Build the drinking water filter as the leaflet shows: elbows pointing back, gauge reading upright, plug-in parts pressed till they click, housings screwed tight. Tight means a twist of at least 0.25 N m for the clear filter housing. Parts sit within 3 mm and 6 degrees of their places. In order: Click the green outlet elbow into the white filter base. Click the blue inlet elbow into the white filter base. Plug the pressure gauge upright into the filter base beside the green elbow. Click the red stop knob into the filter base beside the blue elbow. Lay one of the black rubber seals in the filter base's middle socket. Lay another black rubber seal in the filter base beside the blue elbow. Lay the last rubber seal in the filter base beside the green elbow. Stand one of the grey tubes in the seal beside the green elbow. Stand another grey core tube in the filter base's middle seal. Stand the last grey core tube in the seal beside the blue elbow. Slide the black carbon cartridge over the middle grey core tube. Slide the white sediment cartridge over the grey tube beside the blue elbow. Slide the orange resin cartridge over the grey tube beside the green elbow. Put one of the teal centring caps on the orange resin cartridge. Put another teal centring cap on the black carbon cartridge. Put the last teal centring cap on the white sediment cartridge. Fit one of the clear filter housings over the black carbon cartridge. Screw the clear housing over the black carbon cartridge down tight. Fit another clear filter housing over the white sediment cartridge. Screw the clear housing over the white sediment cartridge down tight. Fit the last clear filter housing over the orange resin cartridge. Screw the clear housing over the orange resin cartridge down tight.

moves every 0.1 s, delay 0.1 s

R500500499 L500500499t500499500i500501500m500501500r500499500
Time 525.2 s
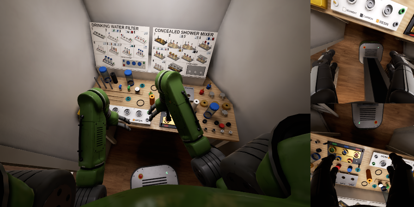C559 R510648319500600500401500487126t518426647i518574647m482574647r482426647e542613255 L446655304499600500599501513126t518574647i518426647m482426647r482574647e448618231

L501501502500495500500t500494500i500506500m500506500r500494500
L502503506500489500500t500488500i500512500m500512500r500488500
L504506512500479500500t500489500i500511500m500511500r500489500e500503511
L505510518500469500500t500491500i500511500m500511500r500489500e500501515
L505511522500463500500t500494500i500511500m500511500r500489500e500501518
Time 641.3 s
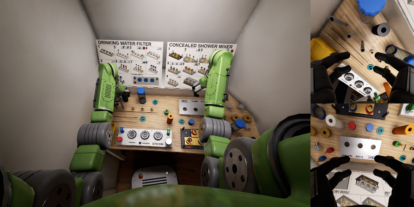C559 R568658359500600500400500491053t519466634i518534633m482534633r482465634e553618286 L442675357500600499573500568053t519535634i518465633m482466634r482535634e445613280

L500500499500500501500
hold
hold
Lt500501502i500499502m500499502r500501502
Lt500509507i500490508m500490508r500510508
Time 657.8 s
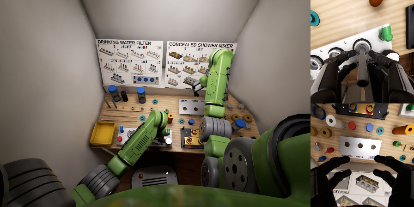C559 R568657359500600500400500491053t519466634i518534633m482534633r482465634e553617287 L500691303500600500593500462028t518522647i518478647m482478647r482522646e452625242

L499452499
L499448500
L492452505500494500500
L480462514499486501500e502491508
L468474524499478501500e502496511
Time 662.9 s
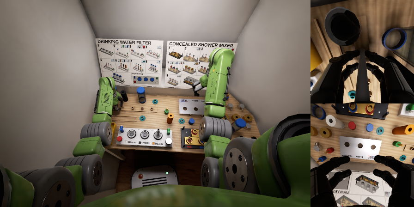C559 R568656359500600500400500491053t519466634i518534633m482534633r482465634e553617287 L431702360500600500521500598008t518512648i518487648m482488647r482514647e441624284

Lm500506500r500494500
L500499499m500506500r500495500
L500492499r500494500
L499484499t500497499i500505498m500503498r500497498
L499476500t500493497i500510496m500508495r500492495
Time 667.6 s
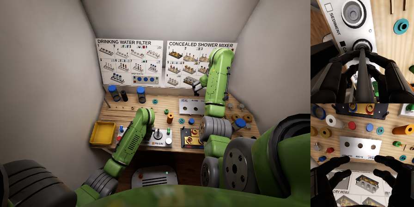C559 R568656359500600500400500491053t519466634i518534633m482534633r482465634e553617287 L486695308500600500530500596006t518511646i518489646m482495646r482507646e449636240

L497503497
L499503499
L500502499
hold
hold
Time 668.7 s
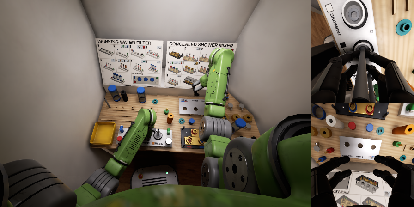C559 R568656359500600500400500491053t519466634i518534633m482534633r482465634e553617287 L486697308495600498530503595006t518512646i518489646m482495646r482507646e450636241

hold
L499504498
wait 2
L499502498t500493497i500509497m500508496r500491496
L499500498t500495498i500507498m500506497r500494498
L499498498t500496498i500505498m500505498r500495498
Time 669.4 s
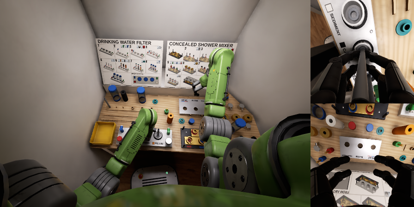C559 R568656359500600500400500491053t519466634i518534633m482534633r482465634e553617288 L486697308495600498530503595007t518512646i518489646m482495646r482507646e450636241

L499495498t500496499i500504499m500504499r500496499
L499493498t500497499m500503499r500497499
L499492498i500503499
L500494498i500502499m500503499r500498499
Lm500502499
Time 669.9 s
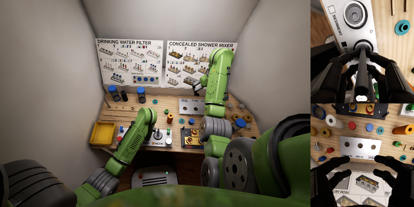C559 R568656359500600500400500491053t519466634i518534633m482534633r482465634e553617287 L486694307495600498530503595008t518514647i518489647m482495646r482508646e450635241

hold
L499499499t500496499
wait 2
Lt500498499i500501500m500501500r500499500
Lt500499500
Lt500501500i500499500m500499500r500501500
Lt500501500i500499500m500499500r500501500
Lt500502500i500498500m500498500r500502500
Lt500502500i500497500m500497500r500503500
Lt500505500i500494500m500492500r500508500
Lt500508499i500491500m500486500r500512500
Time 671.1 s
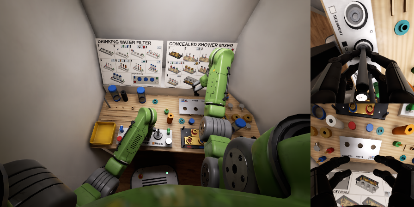C559 R568656359500600500400500491053t519466634i518534633m482534633r482465634e553617287 L486694308495600498530503595015t518517648i518486647m482491647r482511647e450635241

Lt500505499
hold
hold
hold
L499498499
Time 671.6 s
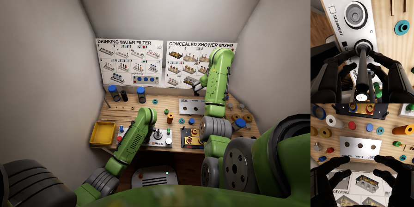C559 R568656359500600500400500491053t519466634i518534633m482534633r482465634e553617287 L486694308495600498530503595029t518523647i518478647m482478647r482522647e450635241

L499492499
L499484499
L500472499
L500460500
L500452499
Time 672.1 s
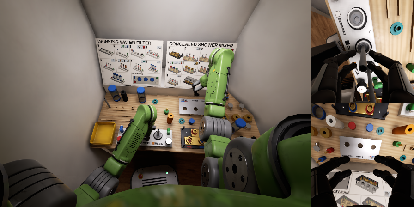C559 R568656359500600500400500491053t519466634i518534633m482534633r482465634e553617287 L486683308496600498530503595029t518523647i518478647m482478647r482522647e451632242

L498449500500499500500
L491454506500495500500
L483463514499489500500
L472476523500482500500
L463486530500477500500
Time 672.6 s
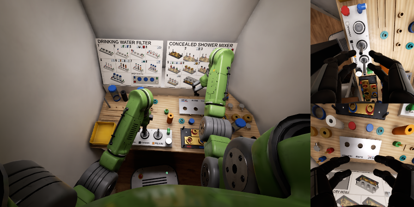C559 R568656359500600500400500491053t519466634i518534633m482534633r482465634e553617288 L479662314497600498515502599029t518523647i518478647m482478647r482522647e452622246

L458494533501475500500
L457497534501474500500
L457500533501473501500
L457500532502473501500
L458500533502473501500
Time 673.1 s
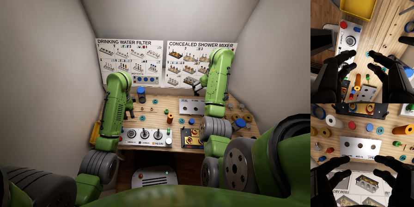C559 R568656359500600500400500491053t519466634i518534633m482534633r482465634e553617287 L456661331498600497467502594029t518523647i518478647m482478647r482522647e450621259

L458500534502474501500
L457501535502474501500
L457502534502473501500
L459501533502473501500
L459502533502473501500
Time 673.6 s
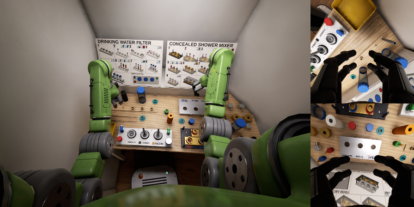C559 R568656359500600500400500491053t519466634i518534633m482534633r482465634e553617287 L434661349499600498427500568029t518523647i518478647m482478647r482522647e443621276

L459505534503474501500
L460510533503475501500
L467516528502479501500
L476521521502483501500
L487520511502490501500
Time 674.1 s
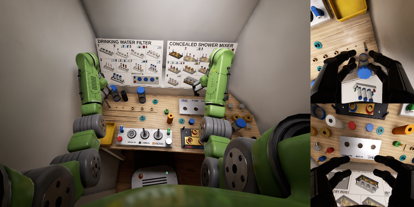C559 R568656359500600500400500491053t519466634i518534633m482534633r482465634e554617286 L415668365498600498406499533029t518523647i518478647m482478647r482522647e435618291

L496516503
L501509499
hold
L501499499
hold
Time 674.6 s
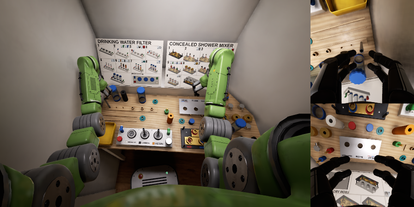C559 R568656359500600500400500491053t519466634i518534633m482534633r482465634e553617287 L414673366498600500405498530029t518523647i518478647m482478647r482522647e434619291

hold
hold
hold
L501499499
hold
hold
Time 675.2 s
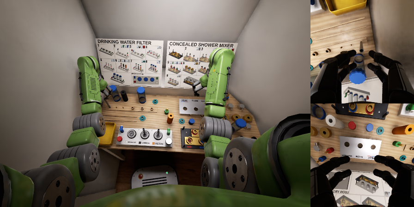C559 R568656359500600500400500491053t519466634i518534633m482534633r482465634e554617287 L414673366498600500405498530029t518523647i518478647m482478647r482522647e434619291

hold
L501505499
L501513499
L501523499
L501530499
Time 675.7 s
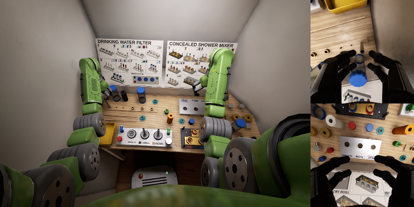C559 R568656359500600500400500491053t519466634i518534633m482534633r482465634e553617287 L415678367498600500405498530029t518523647i518478647m482478647r482522647e435620291

L501535498500499500500
L500536498
L500535498
L500532498
L500524498
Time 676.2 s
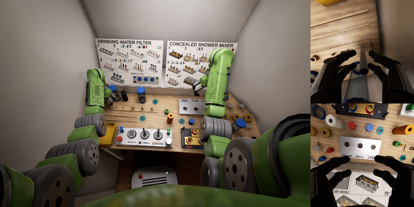C559 R568656359500600500400500491053t519466634i518534633m482534633r482465634e554617287 L415697366498600499404498529029t518523647i518478647m482478647r482522647e434622292

L500516498
L500507499
hold
hold
hold
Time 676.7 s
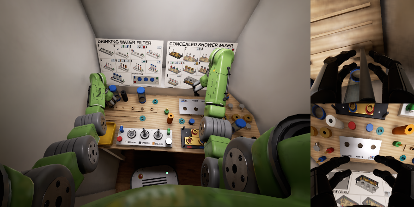C559 R568656359500600500400500491053t519466634i518534633m482534633r482465634e553617287 L415701366498600499404498529029t518523647i518478647m482478647r482522647e434622292

hold
Lt500495500i500506500m500505500r500495500
hold
Lt500495500i500506500m500505500r500495500
Lt500495500i500506500m500505500r500495500
Lt500495500i500506500m500505500r500495500
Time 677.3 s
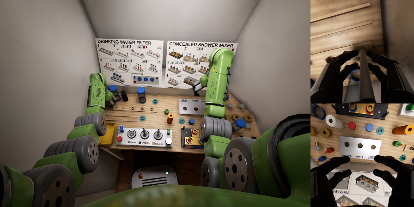C559 R568656359500600500400500491053t519466634i518534633m482534633r482465634e554617287 L415701366498600500404498529016t518516647i518484647m482484647r482516647e434622292

Lt500495500i500506500m500506500r500495500
Lt500495500i500506500m500506500r500495500
Lt500499500i500501499m500506500r500495500
Lm500506500r500495500
Lt500500499m500505500r500495500
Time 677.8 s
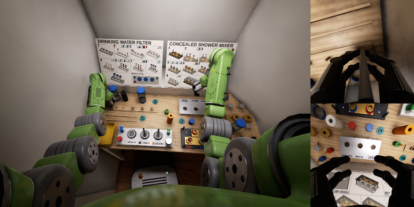C559 R568656359500600500400500491053t519466634i518534633m482534633r482465634e553617287 L415701366498600500404498529009t518513647i518487647m482492647r482509647e434622292

Lt500497499i500503499m500502499r500498499
Lt500494498i500509497m500506497r500494497
Lt500490496i500513495m500511494r500490494
L500495499t500490496i500515494m500513494r500488494
L500488499m500512494
L500480498
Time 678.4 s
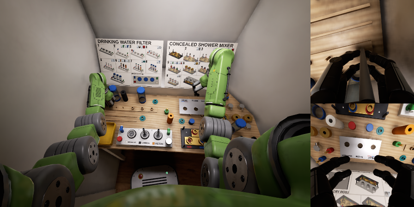C559 R568656359500600500400500491053t519466634i518534633m482534633r482465634e554617287 L415699366498600500404498529006t518512647i518489647m482495646r482506646e434622292

L499473498t500490496
L502469495500502500500
L507466492500504500500
L515469483499508500500
L523476473499513500500
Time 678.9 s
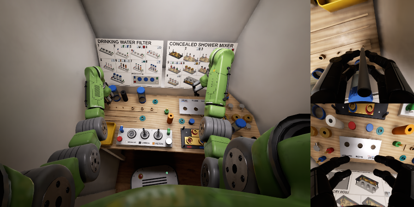C559 R568656359500600500400500491053t519466634i518534633m482534633r482465634e554617287 L418684363497600501406497535006t518512647i518489647m482495646r482506646e437625286

L530486464499517500500
L534492460499519499500
L535497460498520499500
L535500461498520499500
L535500461498520499500
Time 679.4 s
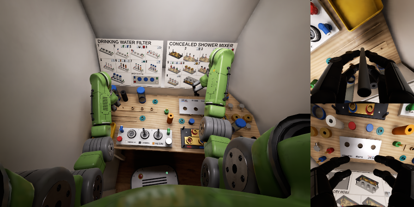C559 R568656359500600500400500491053t519466634i518534633m482534633r482465634e553617287 L435679344498600501423498564006t518512647i518489647m482495646r482506646e444633268

L535499460498520500500
L534499460498520500500
L534501460498519499500
L534504461499519499500
L534507460499520499500
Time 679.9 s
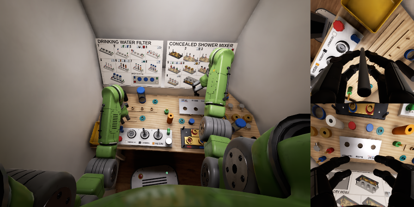C559 R568656359500600500400500491053t519466634i518534633m482534633r482465634e553617287 L453680324498600500450499586006t518512647i518489647m482495646r482506646e449636248

L530514464498518499500
L523523472498514500500
L514527483499509500500
L506524492
L501515497
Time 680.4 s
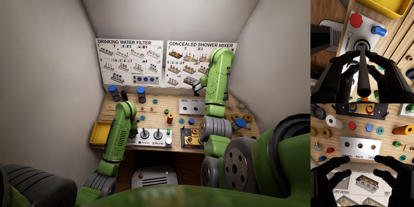C559 R568656359500600500400500491053t519466634i518534633m482534633r482465634e553617288 L464690312498600499470500595006t518512647i518489647m482495646r482506646e448639238

L500506498
hold
hold
hold
hold
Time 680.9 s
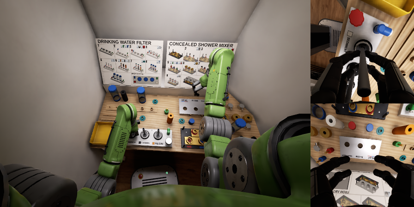C559 R568656359500600500400500491053t519466634i518534633m482534633r482465634e553617287 L464692312498600499470500595006t518512647i518489647m482495646r482506646e448640237

hold
L500502501
L502504501
L502506500
L501507499
L500508499
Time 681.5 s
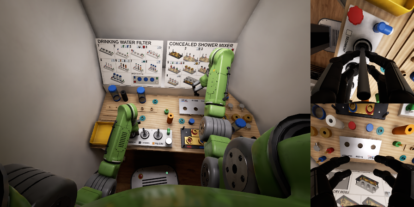C559 R568656359500600500400500491053t519466634i518534633m482534633r482465634e553617287 L465694312498600499469500595006t518511647i518489646m482495646r482506646e448640238

L499508499
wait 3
L499504498
hold
hold
L499502498
L499501498
hold
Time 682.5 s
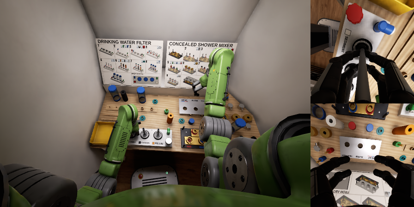C559 R568656359500600500400500491053t519466634i518534633m482534633r482465634e553617288 L465695313498600499469500595006t518511646i518489646m482495646r482506646e448640238

L499502497
L498502496
L498502496
L498503497
L499505498
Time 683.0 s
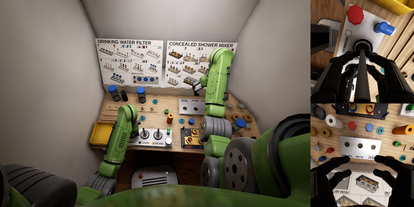C559 R568656359500600500400500491053t519466634i518534633m482534633r482465634e553617287 L465695312498600499470500595006t518511646i518489646m482495646r482506646e448640237

hold
hold
hold
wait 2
L499502497
L499500497
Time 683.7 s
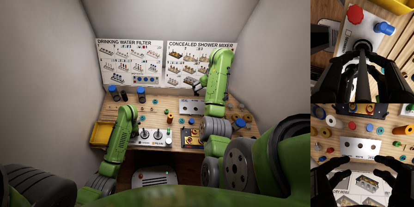C559 R568656359500600500400500491053t519466634i518534633m482534633r482465634e553617288 L464695312498600499469500595006t518511646i518489646m482495646r482506646e448640238

hold
L498501498
L497501498
hold
L498502498
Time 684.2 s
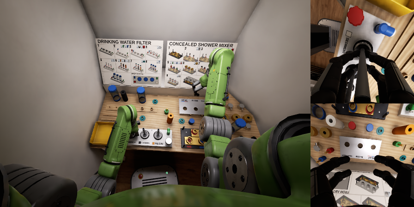C559 R568656359500600500400500491053t519466634i518534633m482534633r482465634e553617287 L464695312498600499470500595006t518511647i518489647m482495646r482506646e448640237

L499503499
L500502499
hold
hold
hold
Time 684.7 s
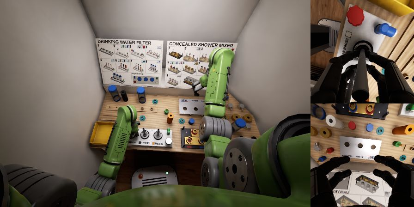C559 R568656359500600500400500491053t519466634i518534633m482534633r482465634e553617287 L464696312498600499470500595006t518511647i518489647m482495646r482506646e448640237

hold
L500500499499500501500
L501500499498500503500
L501500500498500504500
L501500500498500505500
L501501499498500504500
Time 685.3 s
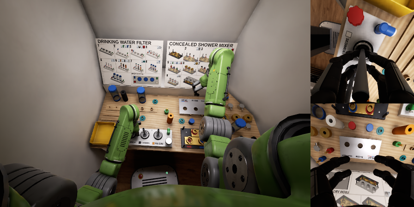C559 R568656359500600500400500491053t519466634i518534633m482534633r482465634e553617287 L464696312493600496469501595006t518511647i518489647m482495646r482506646e448640239

L501501499498500503500
L500500499499500502500
hold
hold
hold
